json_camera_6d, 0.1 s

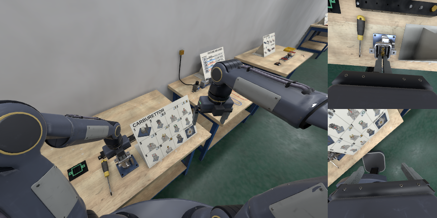R 188 52 530, 0 73 69, 100 -4 4, 110. L -213 242 641, 0 73 69, 80 -41 44, 4. Base. Camera 771, 0 -73 -69
{"right": {"position": [0.188, 0.052, 0.530], "rotation": [-0.060, -0.686, 0.725, 0.998, -0.041, 0.044], "gripper": 0.110}, "left": {"position": [-0.213, 0.242, 0.641], "rotation": [-0.600, -0.551, 0.580, 0.800, -0.411, 0.437], "gripper": 0.004}, "base": [0.000, 0.000, 0.000]}

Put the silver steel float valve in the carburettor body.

{"right": {"position": [0.187, 0.052, 0.530], "rotation": [-0.060, -0.687, 0.724, 0.998, -0.041, 0.044], "gripper": 0.110}, "left": {"position": [-0.213, 0.243, 0.642], "rotation": [-0.600, -0.551, 0.580, 0.800, -0.411, 0.437], "gripper": 0.000}, "base": [0.000, 0.000, 0.000]}
